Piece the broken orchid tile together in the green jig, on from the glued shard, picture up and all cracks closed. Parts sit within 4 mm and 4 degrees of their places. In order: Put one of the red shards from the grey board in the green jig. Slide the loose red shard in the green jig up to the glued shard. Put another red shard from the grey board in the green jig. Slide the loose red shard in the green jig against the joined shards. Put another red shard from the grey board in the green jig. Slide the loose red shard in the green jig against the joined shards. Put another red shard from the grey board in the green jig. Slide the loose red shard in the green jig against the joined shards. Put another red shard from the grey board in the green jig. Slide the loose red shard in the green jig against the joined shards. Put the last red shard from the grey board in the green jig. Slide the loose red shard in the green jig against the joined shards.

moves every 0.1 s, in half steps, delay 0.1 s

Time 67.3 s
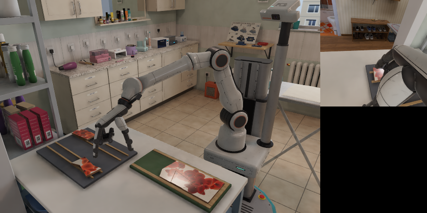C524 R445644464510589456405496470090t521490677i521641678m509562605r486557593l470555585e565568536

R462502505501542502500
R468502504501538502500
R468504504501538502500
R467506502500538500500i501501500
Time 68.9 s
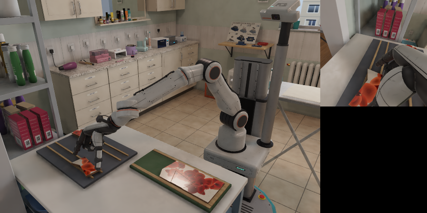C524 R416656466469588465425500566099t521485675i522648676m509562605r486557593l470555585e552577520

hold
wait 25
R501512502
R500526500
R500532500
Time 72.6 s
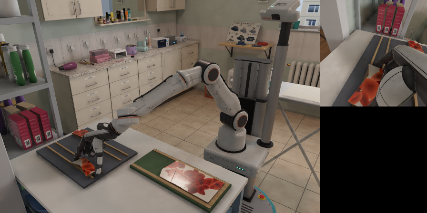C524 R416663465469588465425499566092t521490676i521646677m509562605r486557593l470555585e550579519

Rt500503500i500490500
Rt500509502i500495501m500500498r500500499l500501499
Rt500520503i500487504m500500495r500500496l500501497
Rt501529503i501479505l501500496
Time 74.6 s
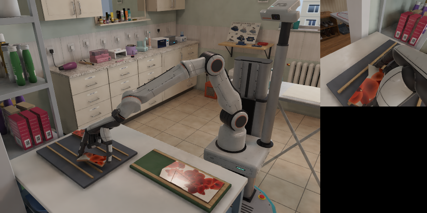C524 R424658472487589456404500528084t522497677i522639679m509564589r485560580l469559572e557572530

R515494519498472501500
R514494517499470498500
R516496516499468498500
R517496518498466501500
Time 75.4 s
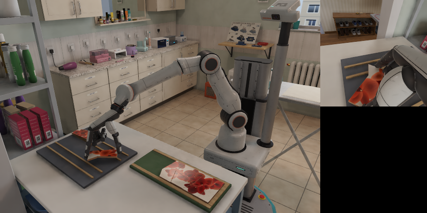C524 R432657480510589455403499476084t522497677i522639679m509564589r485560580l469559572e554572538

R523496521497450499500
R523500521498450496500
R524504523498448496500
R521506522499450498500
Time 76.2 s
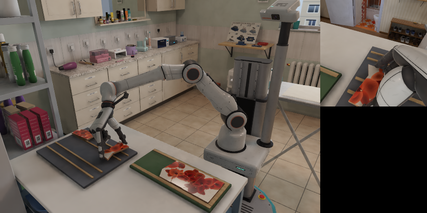C524 R442659490537589472442498419083t522497677i522639679m509564589r485560580l469559572e535586542

R503500501501496497500
R503498501t502526502i499476504r500501499
hold
hold
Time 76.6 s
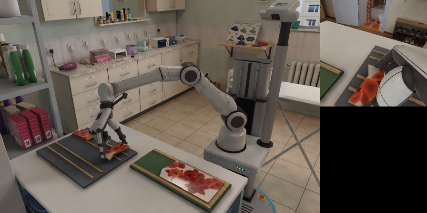C524 R442660490538588473443499418084t522497677i521639679m509564589r486561579l469559572e534587542

hold
R504496498
hold
hold
hold
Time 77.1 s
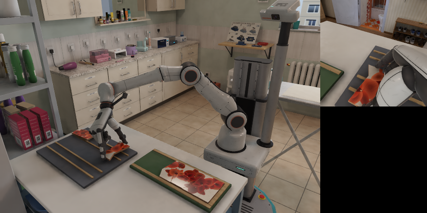C524 R442659490538588473443500418084t522496677i520639679m509564589r486561579l469559572e534587542

R506506503
R508514507
R506512506
R505508502t500520502i501483503
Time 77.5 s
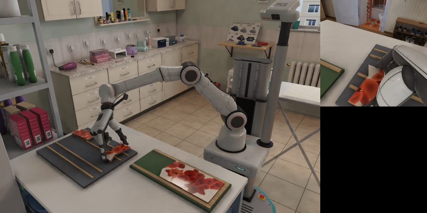C524 R443662490538588473443500418084t522496677i520639679m509564589r486561579l469559572e534587542

R504502500t500507501i500494501
Rt500499500i500501500
R503498501i500501500
Rt500498500i500501500
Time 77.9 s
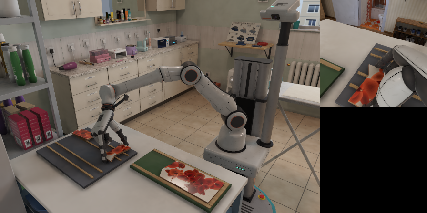C524 R443663491538588473443499418087t522495677i520641678m509564589r486561579l469559572e534587543

Ri500501500
Rt500493499i500504499m500499502r500499502l500499502
Rt500492499i501506498m500499508
Ri501506498m500497511r500497509l500499506
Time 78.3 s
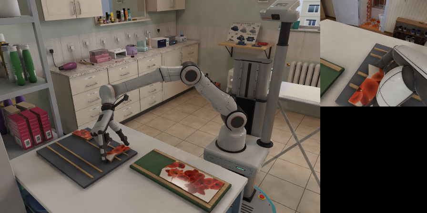C524 R443663491538588473443499418093t522489676i520644678m509563591r486560580l468559573e534587543

Ri501503499m500499510r500498506l502496506
Rt499499500m500500507l501498507
R503498501r500500503l501499506
Rm500500502
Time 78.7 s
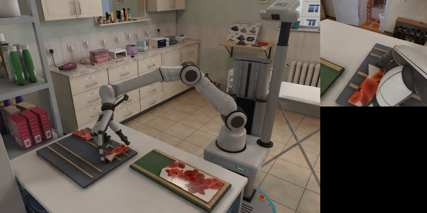C524 R443663491538588473443500418099t522485675i521648676m509562604r486558587l469556581e534587543

Rm500500501r500500503
Rm500500501r500500503l501500501
Rr500500503
Rr500500503
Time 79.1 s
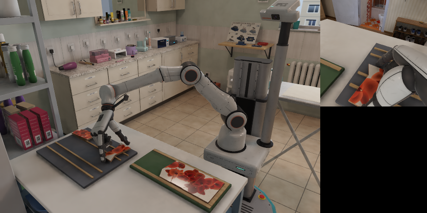C524 R443663491538588473443500418099t521485675i521648676m509562605r486558592l470555584e534587543

hold
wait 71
R504482500
R506468499t500503501i500497501
R505462502498506501500
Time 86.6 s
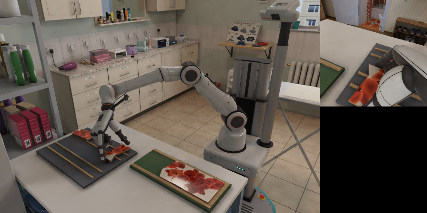C524 R443662491539588473443500418099t521485675i521648676m509562605r486558594l470555584e534586543

R504468503500516500500t500505501i500492501
R505470504499530498500t500506501i500491501
R506474503499540498500t500508501i500491501
R507478505497548499500t500510500i500494500
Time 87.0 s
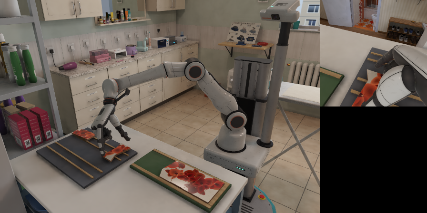C524 R444654491535588468433500426089t521490676i522639678m509562605r486558594l470555584e540581543

R507480505498552501500i500492500
R509486504498554501500i500489500
R510490501498554501500t500504499i500488500
R510494501500554500500t500510500i500488500
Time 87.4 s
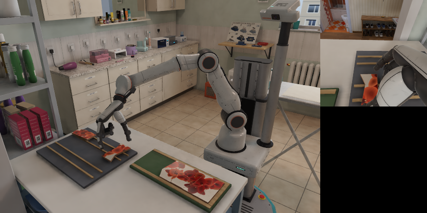C524 R444651491522586455410499456073t522500677i522628678m509562605r486558594l470555584e557571544

R509496500500552500500t500512500i500489500
R509498500500550500500t500511500i500489500
R510500501501548502500t500510500i500495500
R507500501501538502500t500510500i500497500
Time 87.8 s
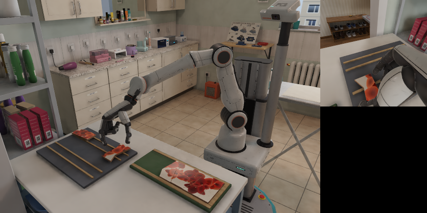C524 R444650491503585448400500495053t522513677i522612678m509562605r486558594l470555584e572565543

R506500499501530502500t500501500i500497500
R504500498501526502500t500507499i501488498m500500497r500500497l500500498
R504500498500524500500t500503500i500499500m500500501r500499500l500500501
R504502500500524500500i500501500m500500501r500500501l500500501
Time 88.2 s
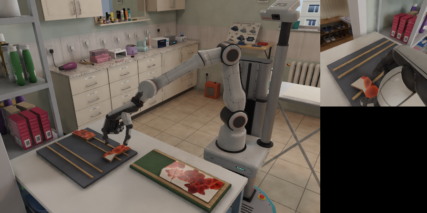C524 R444650491489585449402499520041t522521677i522605678m509562604r486558593l470556584e579563542

R504504500500522500500t500501500i499506501
R505502497500522500500
R505502497500522500500
R505504497500522500500
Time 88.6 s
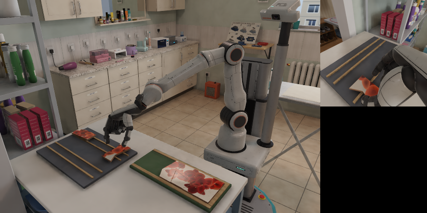C524 R445651491480585451407500537039t522524676i521608678m509562605r486557594l470555585e582563542

R504506500500524500500
R504506500500528500500
R504508498500530500500
R504512498501530502500
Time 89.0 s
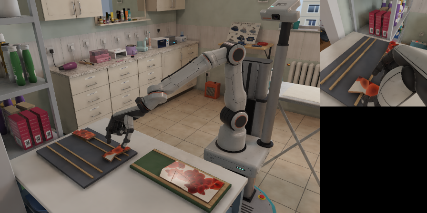C524 R445652491471584455416500554039t522525676i521608678m509562605r486557594l470555585e583563541

R504520498501526502500
R502520499500518500500
hold
R501502502500502500500
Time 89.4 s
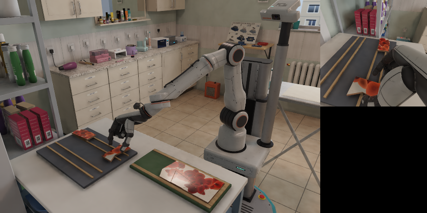C524 R445655491462584461427499569039t522525676i521608678m509562605r486557594l470555585e581563538

R503500501
hold
hold
hold
hold
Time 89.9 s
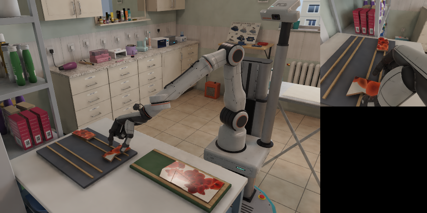C524 R445656491462584461428499569039t522525676i521608678m509562605r486557594l470555585e581563538

hold
R499500503
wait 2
R502498499
R502500499
R500510500
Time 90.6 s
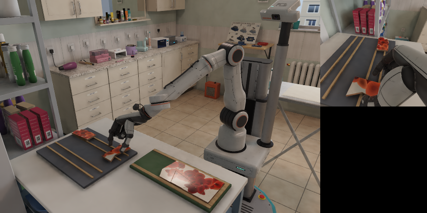C524 R445656491462584461428499569039t522525676i521608678m509562605r486557594l470555585e581563538

R500522500
R500526500
R500524500t500501500i500499500
R500518500i500498500
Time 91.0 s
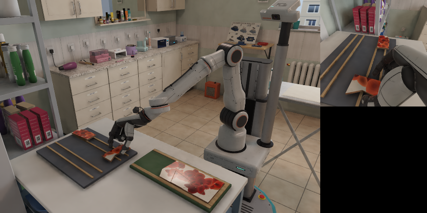C524 R445660491462584461428499569039t522525676i521608678m509562605r486557594l470555585e579564537

R500512500
Ri500499500
R501504502t499501500
Rt499502500i500497500
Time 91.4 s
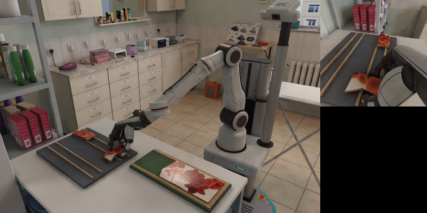C524 R444663490462584461428499569038t522525676i522607678m509562605r486557594l470555585e578564537

Rt499508500i500492500
Rt499512500i500487500
Rt499512500i500487500
Rt499509500i500493499
Rt499501499i500495498
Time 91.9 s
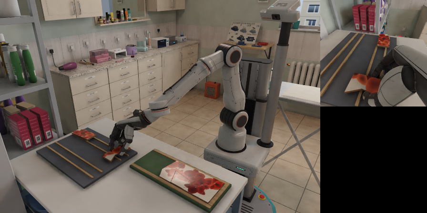C524 R444662491462584461428499569024t522535677i522598679m509562605r486557594l470555585e578564537

Rt500511497i501486496m500500497r500500497l501500497
Rt500519495i502477494m500499495r500500496l501500496
R503498501t500524494i503475493m500500495r500500496
R503488501m500500495r500500496l501501496
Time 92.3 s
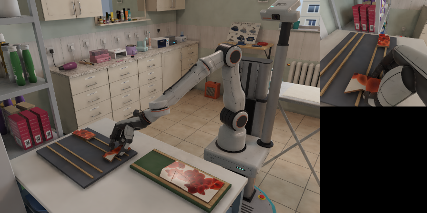C524 R444663491462584461428499569023t523535676i521596678m509562602r486557591l470556582e578564537

R513472495t501525493m500500496r500500496
R527454487m500500496r500501496l501501497
R556450478502500499500m500500496r500501496l500501497
R579458470i504476493m500500496r499501496l500501497
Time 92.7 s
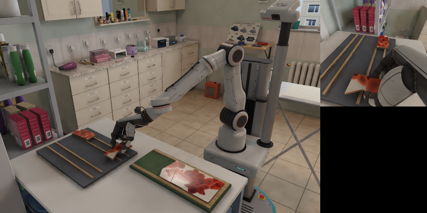C524 R447657489462584461428499569022t521536676i521595678m509562596r486557586l470557578e582563538

R593470462503498496500t503524494m500500496r499501496l500501497
R594484460504498495500
R594498460504498495500m500501497r500502497l500501498
R598508458503498494500
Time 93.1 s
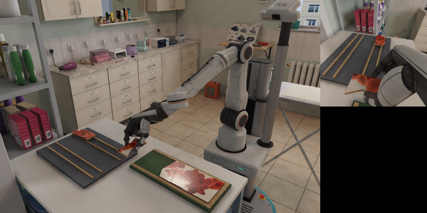C524 R466651482462585463428498569022t521536676i522595678m509562591r486558582l470558574e594562544

R595514457503498494500m500502498r500502498
R585522460503498494500
R564530472503498494500
R541534484
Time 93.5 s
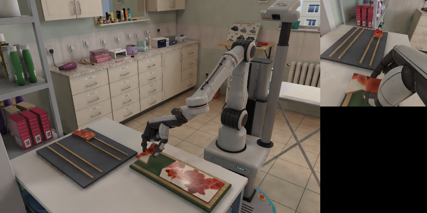C524 R487654473464587466428497569023t522535676i522595678m509564589r486560580l469559573e598562548

R521524493
hold
R501500502
R501498502501500497500
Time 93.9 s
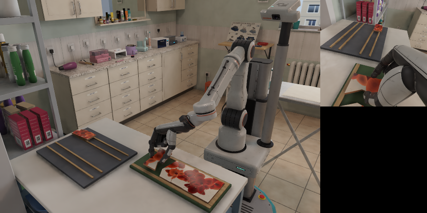C524 R493659471466588467428498569023t522535676i522595678m509564589r486561579l469559573e598562548

hold
hold
hold
hold
R498508501501502497500
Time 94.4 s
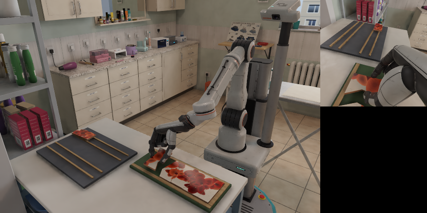C524 R493659471467588467428498569023t522535676i522595678m509564589r486561579l469559573e598562548

R496516500500504496500
R497518499500504496500
R500512500
R498506496
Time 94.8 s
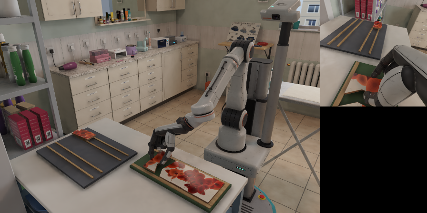C524 R492662471468589468429500570023t522535676i522595678m509564589r486561579l469559573e596562545

R496502493
hold
R500500500t503518496i502482496
Rt501506499i500494499
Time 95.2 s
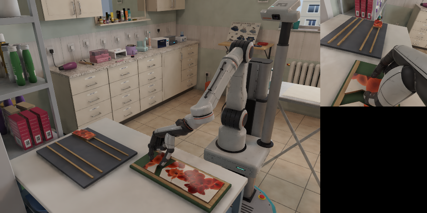C524 R492663470468589468429500571023t521536676i522596678m509564589r486561579l469559573e595562544

R498502501t500499500i500501500
Rt500499500
Rt500499500i500502500
Rt500498500i500502500
Rt500495500i500505500m500499503r500499502l500499502
Rt500495500i500506500m500499508r500496504l500498505
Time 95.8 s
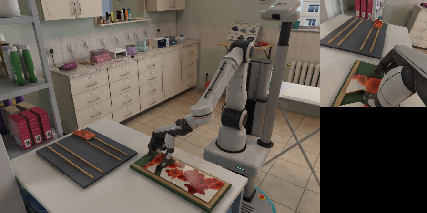C524 R492663470468589468429500570026t521533676i522598678m509564589r486561579l469559573e595562544

Rt500495500i500507500m500499508r500498508l500499504
Rt500496500i499506500m500500509r500499506l501498507
Rt500497501m500499508r500500504
R501500502t500499501i499502501m500499507r500499507l501499506
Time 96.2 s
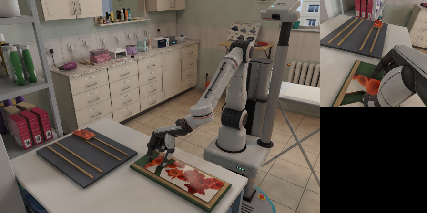C524 R492663470468589468429500570034t522528676i522604678m509563598r486558587l469557579e595562544

Rt500507500i500496500m500499503r500500505l501500503
R498498505492500493500t500516497i501486498m500500497r500501499l501501498
R497494506484500484500t501521496i502479496m500500495r500500496
R498492505483500482500t500494501i500504501m499500502r500500502l500499502
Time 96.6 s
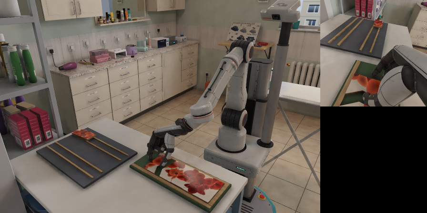C524 R492662470472589464429506570019t522539675i522596677m509562602r486558591l470556582e596562546

R502492499486500487500t499486502i499512502m499500503r500500503l500500503
R511494492t499486502i498514502m500500503r500500503l500500502
R519496485t500496500i499505500m500500501l500500501
R523500480
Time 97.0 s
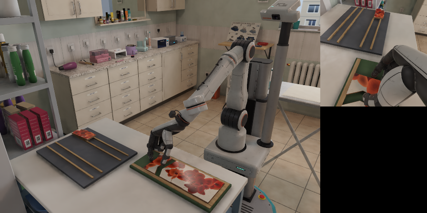C524 R493661469479588457430517570032t521529677i522604678m509561604r486557593l470556584e597562547

R523500480499500498500t500501500i500498500
R519500485i500497500
R513500491
R508500493i500497500
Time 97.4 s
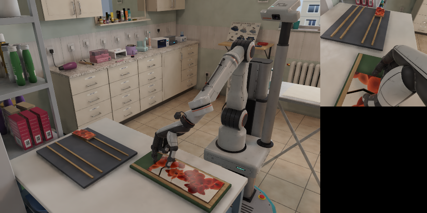C524 R497661465479588457430517570033t521529677i521605678m509561605r486557593l470556585e597562547

Ri500497500
hold
Ri500496500
R498498501
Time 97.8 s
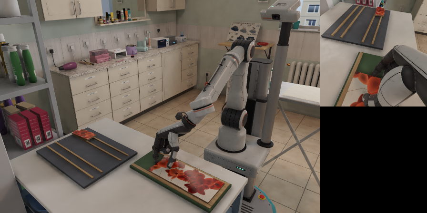C524 R498661465479588457430517570032t521529677i521605678m509561605r486557593l470556585e597562547

R496494505i500496499
R490488508i500496499
R484474513502496499500i500499499
R476460518505490497500t500497500i500504500
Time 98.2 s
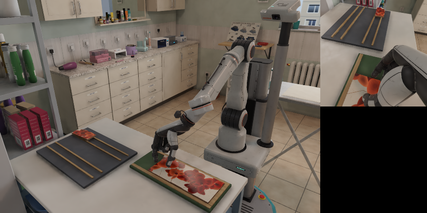C524 R497659466479588457430517569031t521529677i522602678m509561605r486557593l470556585e598562548

R454456525511478494500i500505500
R432458535518466490500
R418464545522460490500t500496500i499504500
R412470551523456492500t500498500
